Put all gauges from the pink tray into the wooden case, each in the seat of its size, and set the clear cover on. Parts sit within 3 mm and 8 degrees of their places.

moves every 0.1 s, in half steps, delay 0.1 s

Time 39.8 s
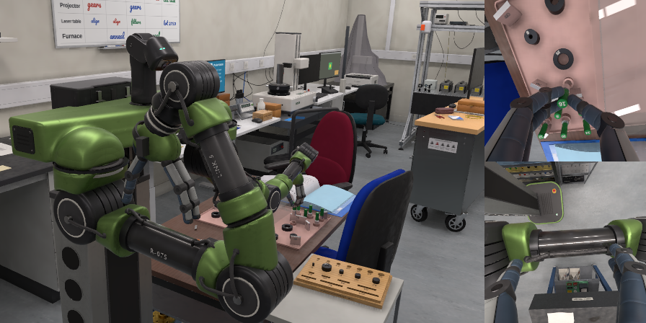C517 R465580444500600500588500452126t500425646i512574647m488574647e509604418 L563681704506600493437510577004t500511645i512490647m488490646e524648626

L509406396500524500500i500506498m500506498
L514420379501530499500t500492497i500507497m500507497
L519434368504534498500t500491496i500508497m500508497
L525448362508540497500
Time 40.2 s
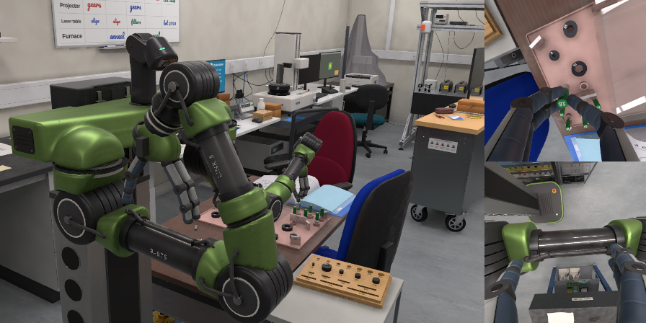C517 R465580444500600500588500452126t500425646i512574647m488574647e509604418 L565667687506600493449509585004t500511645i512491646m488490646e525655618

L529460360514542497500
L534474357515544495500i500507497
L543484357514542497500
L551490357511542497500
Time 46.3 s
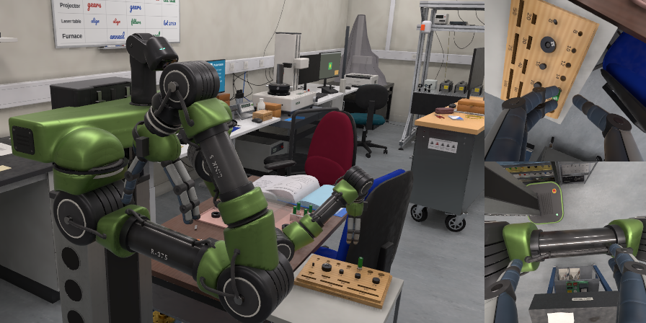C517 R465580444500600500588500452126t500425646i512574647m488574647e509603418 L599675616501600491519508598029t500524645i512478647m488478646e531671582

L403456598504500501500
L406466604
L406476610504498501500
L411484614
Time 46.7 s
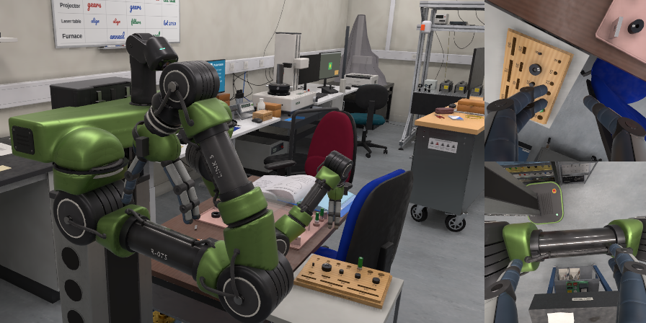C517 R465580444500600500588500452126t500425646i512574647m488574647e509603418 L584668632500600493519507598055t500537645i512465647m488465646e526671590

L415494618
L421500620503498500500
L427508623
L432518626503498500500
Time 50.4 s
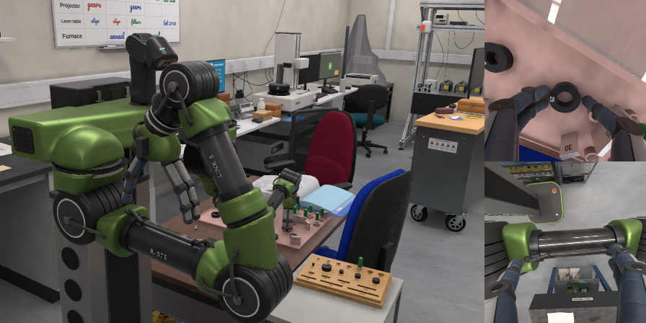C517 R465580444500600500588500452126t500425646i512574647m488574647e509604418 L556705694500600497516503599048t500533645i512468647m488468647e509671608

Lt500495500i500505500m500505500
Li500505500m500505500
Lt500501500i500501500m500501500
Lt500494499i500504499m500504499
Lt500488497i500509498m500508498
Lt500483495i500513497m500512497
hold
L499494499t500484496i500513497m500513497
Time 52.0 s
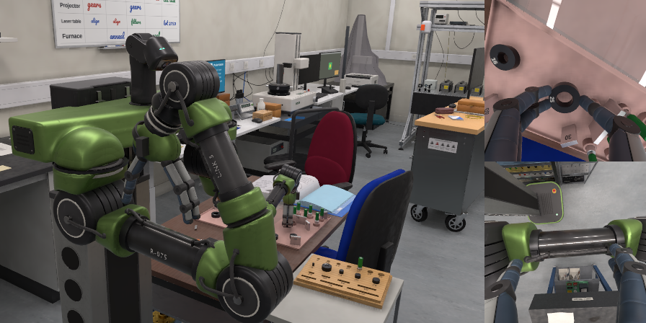C517 R465580444500600500588500452126t500425646i512574647m488574647e509604418 L556700694500600497516503599039t500528645i512472647m488473646e509670609

hold
hold
L498474496
L503448491
L510418477
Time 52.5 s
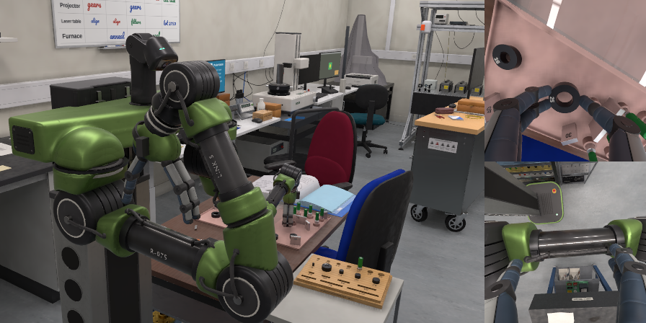C517 R465580444500600500588500452126t500425646i512574647m488574647e509604418 L556698694500600497516503599039t500528645i512472647m488473646e510670609

L521400457
L534394434
L546398415
L556412396499502501500
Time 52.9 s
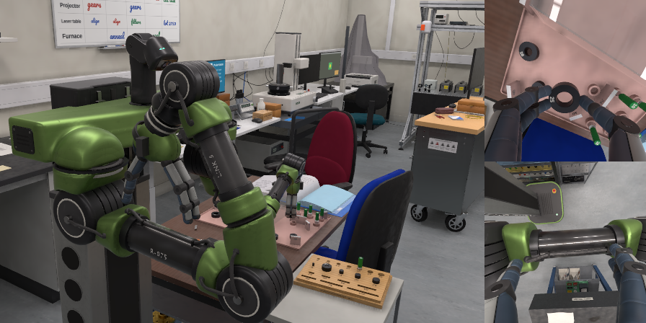C517 R465580444500600500588500452126t500425646i512574647m488574647e509604418 L560684687500600497516503599039t500528645i512472647m488473646e514668609

L562426386
L566440379
L569452373
L570466372
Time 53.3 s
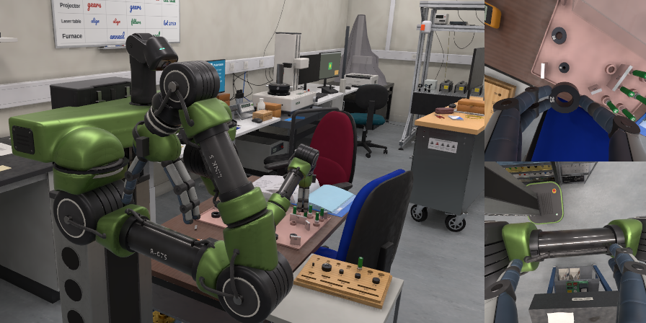C517 R465580444500600500588500452126t500425646i512574647m488574647e509604418 L570672670499600497517503599039t500528645i512472647m488473646e521668603

L570476369499502501500
L572484367
L572490367
L572494367
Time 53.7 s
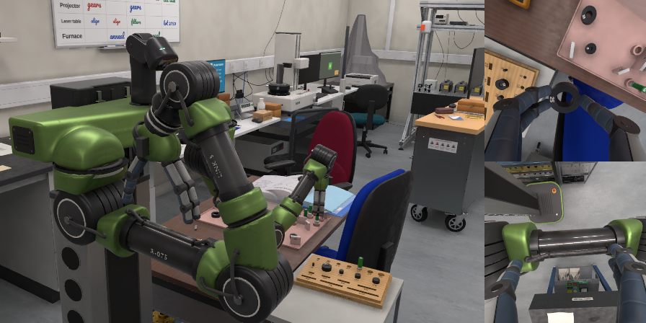C517 R465580444500600500588500452126t500425646i512574647m488574647e509604418 L583669647499600497517503598039t500528645i512472647m488473646e527669594

L573496369
L573498369499502499500
L573500369
L572506367
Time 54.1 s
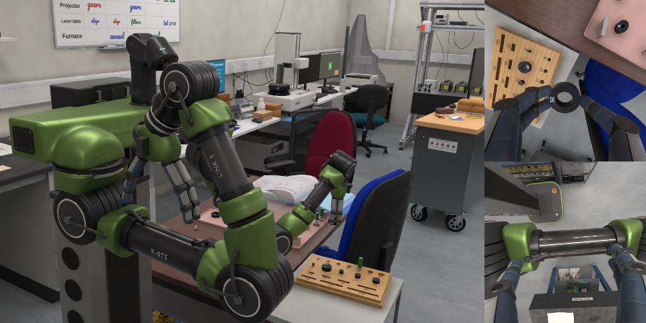C517 R465580444500600500588500452126t500425646i512574647m488574647e509603418 L595669626499600497518503598039t500528645i512472647m488473646e533669585

L572512367500502500500
L570524369
L569534373
L566550379
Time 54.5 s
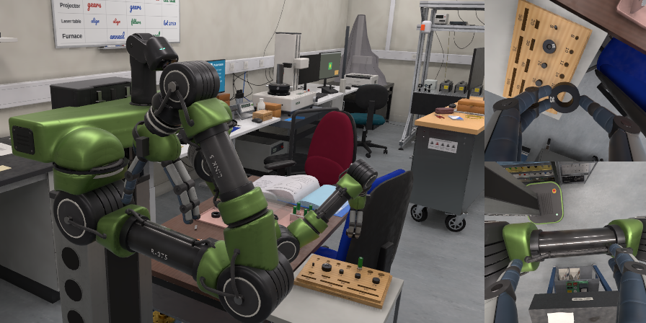C517 R465580444500600500588500452126t500425646i512574647m488574647e509603418 L606672608498600497519503598039t500528645i512472647m488473646e537668575

L562564386499502499500
L553580402
L541590421
L526588445
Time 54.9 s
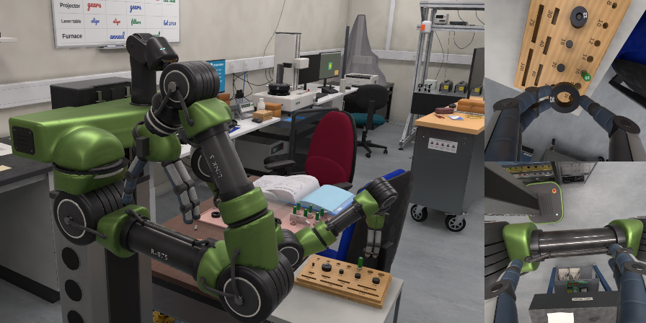C517 R465580444500600500588500452126t500425646i512574647m488574647e509603418 L617684589498600497519504598039t500528645i512472647m488473646e538668568

L513576468
L504550484
hold
hold
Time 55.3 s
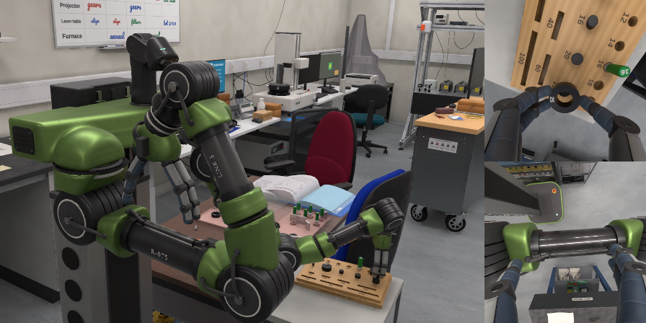C517 R465580444500600500588500452126t500425646i512574647m488574647e509603418 L619694585498600496519504598039t500528645i512472647m488473646e536670566

hold
hold
hold
L499502501t500485496i500514496
L500508500500500503500
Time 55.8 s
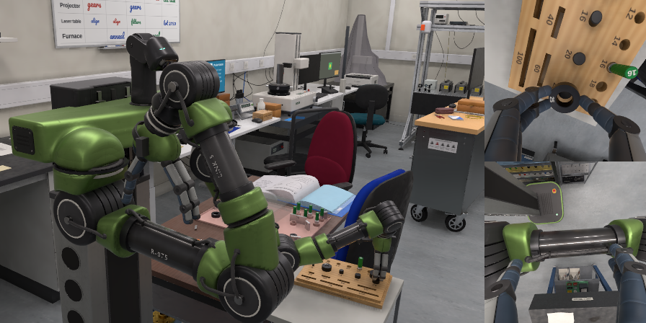C517 R465580444500600500588500452126t500425646i512574647m488574647e509603418 L619695585499600496520504598039t500528645i512472647m488473646e535670566

L500512500
L499512499
L497512500
L497512500
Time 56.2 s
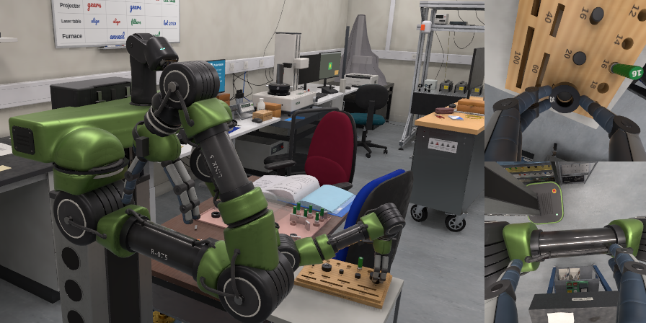C517 R465580444500600500588500452126t500425646i512574647m488574647e509603418 L619697585497600496519504598039t500528645i512472646m488473646e536670566

L497510500
L497510500
hold
hold
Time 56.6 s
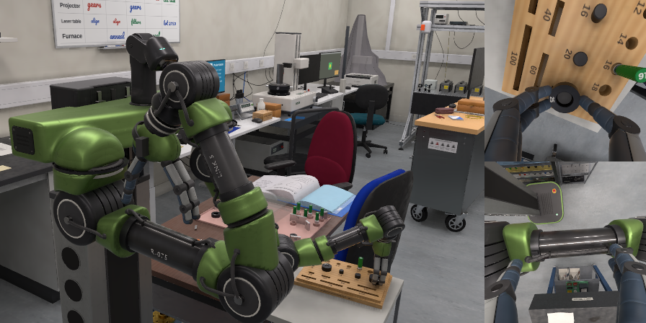C517 R465580444500600500588500452126t500425646i512574647m488574647e509603418 L619699585497600496519504598039t500528645i512472646m488473646e535670566

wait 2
Lt500489497i500510497m500510497
L499498499t500496499i500504499m500503499
Lt500501500i500499500m500499500
Lt500502500i500498500m500498500
Lt500503500i500497500m500497500
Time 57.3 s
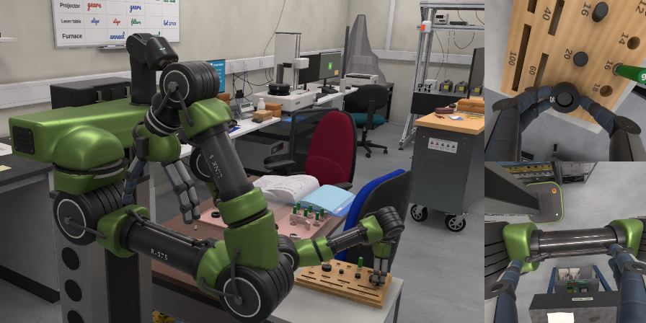C517 R465580444500600500588500452126t500425646i512574647m488574647e509603418 L619699585497600496519504598043t500531645i512470647m488471646e535670566

Lt500503500i500497500m500496500
L497498500m500497500
Li500498500m500497500
Lt500501500
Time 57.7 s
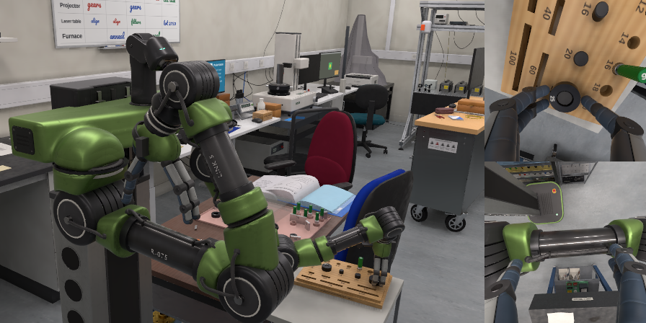C517 R465580444500600500588500452126t500425646i512574647m488574647e509603418 L619699585497600496519504598050t500534645i512467647m488467646e535670566

Lm500499500
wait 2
L497494500t500501501
L497476500
L496450504
L485422516
L473402529
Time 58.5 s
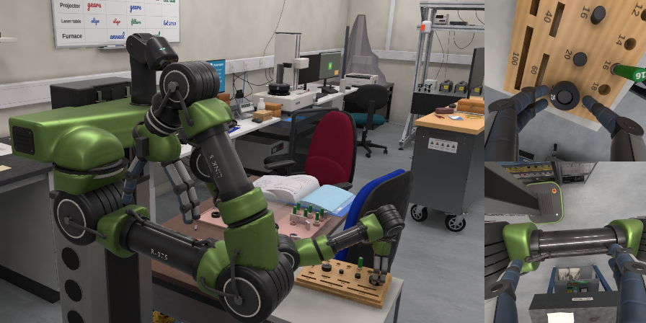C517 R465580444500600500588500452126t500425646i512574647m488574647e509603418 L619695586498600496519504598051t500535646i512467647m488467646e536669566

L457394550
L442394566t500495500i500504500m500504500
L429404579503500497500t500488500i500512500m500512500
L421414588504502493500t500491500i500508500m500508500
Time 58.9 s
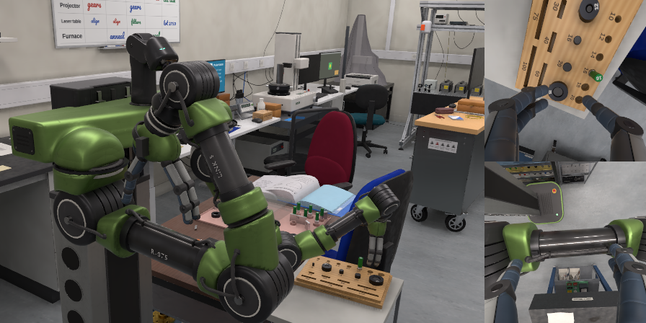C517 R465580444500600500588500452126t500425646i512574647m488574647e509603418 L612679593498600496519504598046t500532646i512469647m488469646e537669570

L417428595507502493500t500495498i500504499m500504499
L416436602507502493500t500496500i500503500m500503500
L415446606507500496500t500495499i500503500m500503500
L415454612506498497500t500490498i500507499m500507499
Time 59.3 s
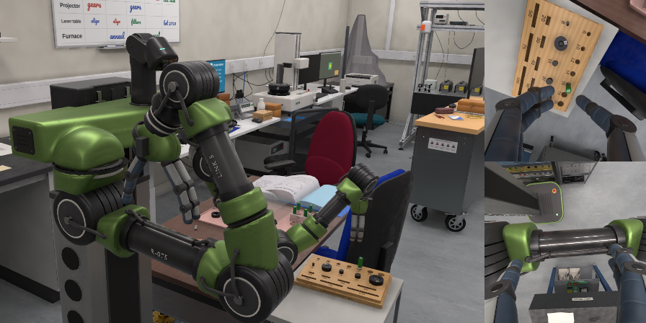C517 R465580444500600500588500452126t500425646i512574647m488574647e509603418 L600668609503600499521500598030t500523645i512477646m488476646e533670577

L415464615t500499500i500501500m500501500
L418470618501496501500t500495499i500505499m500505499
L422478622497494503500t500504502i500499501m500499501
L424484626496492504500t500504501
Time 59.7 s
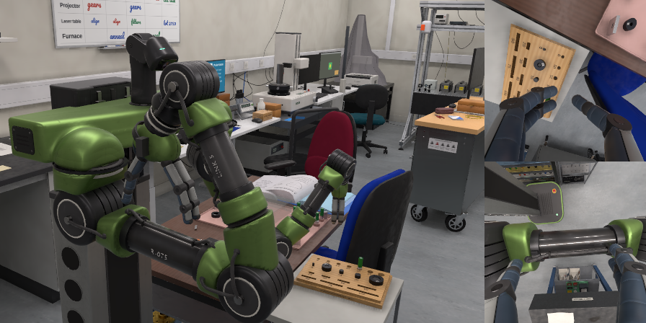C517 R465580444500600500588500452126t500425646i512574647m488574647e509603418 L587662627503600501519499598019t500517644i512481646m488481646e529671586

L428490630492492506500
L433494631489492506500
L438496634489492506500
L443498635490494505500
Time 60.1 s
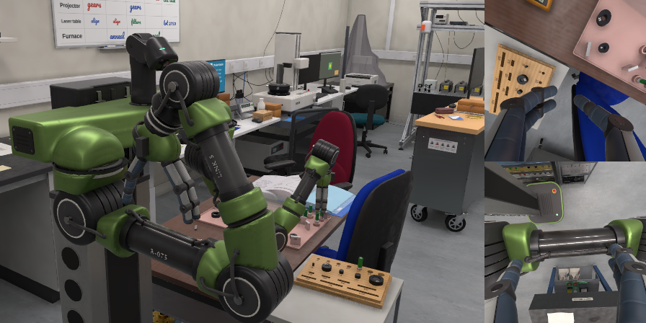C517 R465580444500600500588500452126t500425646i512574647m488574647e509603418 L576661647500600496515504599025t500522645i512480647m488479647e526667599

L450498639494494503500
L455498639
L463498640499496499500
L468502643499496499500
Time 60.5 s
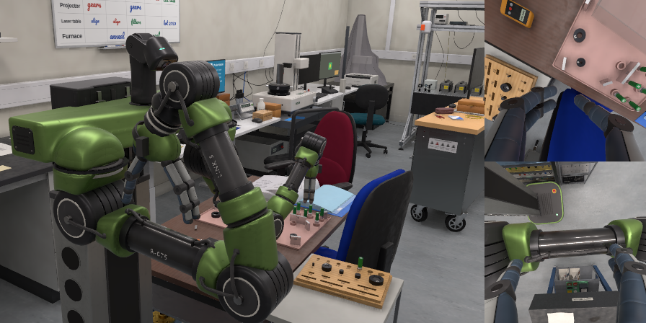C517 R465580444500600500588500452126t500425646i512574647m488574647e509604418 L568661671498600491512509599026t500522645i512480647m488479647e524662611

L475508644
L484518644500496500500
L489530640501496499500
L495542637501496499500
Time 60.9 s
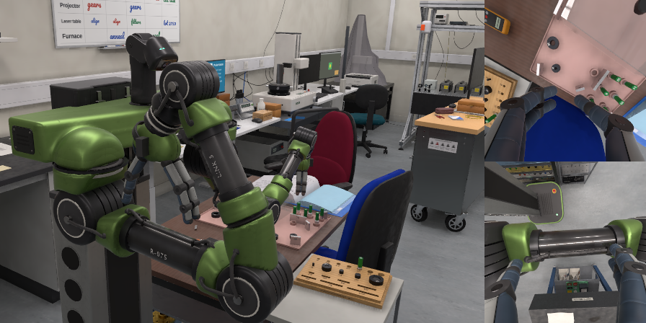C517 R465580444500600500588500452126t500425646i512574647m488574647e509604418 L565663691498599490510510599026t500522645i512480647m488479647e522653623

L500556632501496499500
L504568622
L505582603
L507590580503498497500
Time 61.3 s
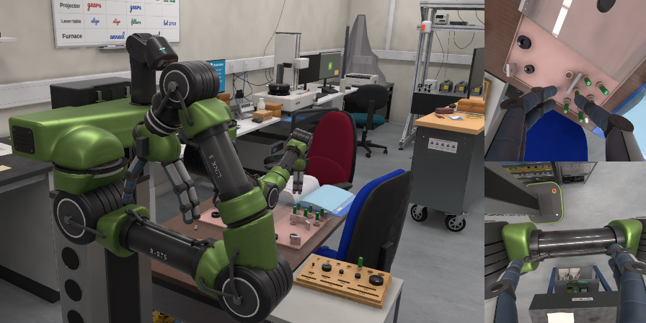C517 R465580444500600500588500452126t500425646i512574647m488574647e508604418 L565674714498599489508511599026t500522645i512480647m488479647e522642632

L505586554
L504574528
L503548511
L500526503
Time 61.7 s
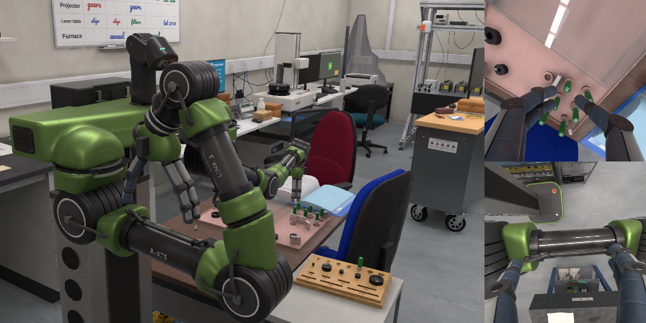C517 R465580444500600500588500452126t500425646i512574647m488574647e508604418 L566686721499599489507511599026t500522645i512480647m488479647e522638635

L500510500
L499504499500500500500
L499500499
hold
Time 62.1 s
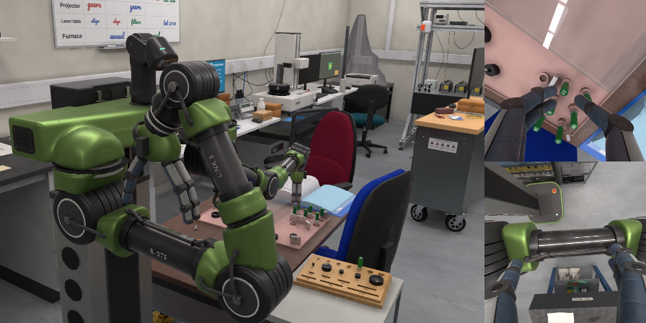C517 R465580444500600500588500452126t500425646i512574647m488574647e508604418 L566688721499599490507510599026t500522645i512480647m488479647e522638635

hold
L499518499
L499536499
L497546497
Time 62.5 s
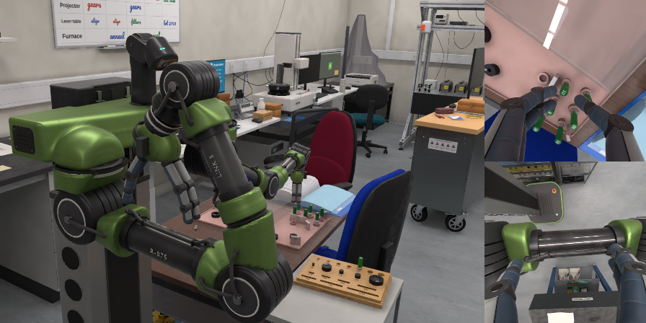C517 R465580444500600500588500452126t500425646i512574647m488574647e508604418 L566690721499599490507511599026t500522645i512480647m488479647e522638635

L497540497
L497526500
hold
hold
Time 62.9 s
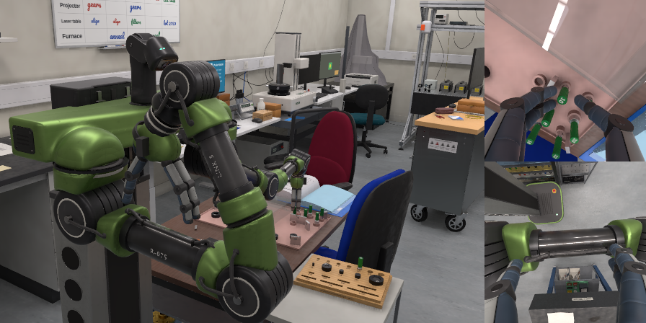C517 R465580444500600500588500452126t500425646i512574647m488574647e508604418 L566695721499599489507511599026t500522645i512480647m488479647e522638635

Lt500496500i500505500m500504500
Lt500495500m500505500
Lt500495500i500506500m500505500
Lt500495500i500506500m500505500
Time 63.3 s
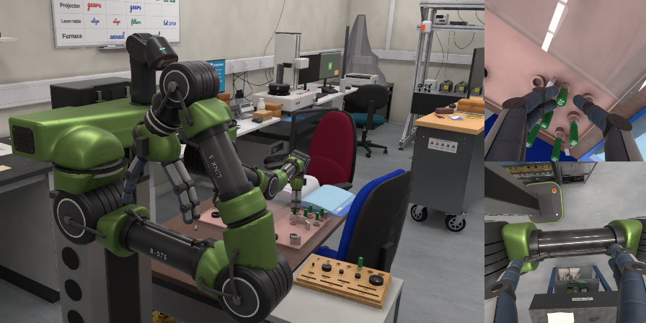C517 R465580444500600500588500452126t500425646i512574647m488574647e508604418 L566695721499599490507510599018t500519645i512483647m488483647e522638635

Lt500495500i500506500m500505500
Lt500495500i500506500m500505500
Lt500495500i500506500m500505500
Lt500497500i500506500m500506500
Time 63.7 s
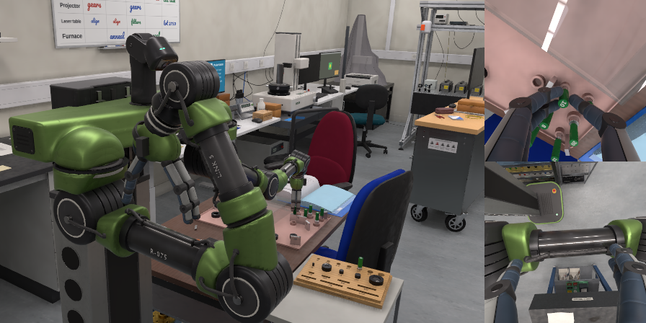C517 R465580444500600500588500452126t500425646i512574647m488574647e508604418 L566696721499599490507510599007t500513646i512490647m488488647e522638635

Lt500498499i500502499m500502499
L497496497t500494497i500504497m500504497
L499492499t500490495i500507496m500507496
L499484499t500489495i500508496m500508496
